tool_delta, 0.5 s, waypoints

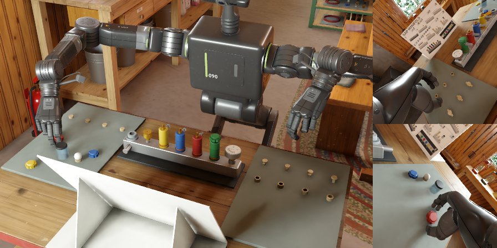R -428 873 1231, 0 100 -1, 7 -1 -100, 46, tips 15 16 124, 24 77 126, 6 77 125, -10 40 66, -21 39 59. L 321 733 1058, 0 100 0, 70 0 71, 29, tips 15 -25 124, 23 -68 125, 6 -69 125, -10 -40 66, -22 -39 60. Base. Camera 896, 0 56 83, 100 0 0

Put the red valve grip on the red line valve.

R500499502501500501466t500506500i499489500m500489500r500500500l500500500 L500499500500499500499t500500500m500500500r500500500l500500500 B500501500
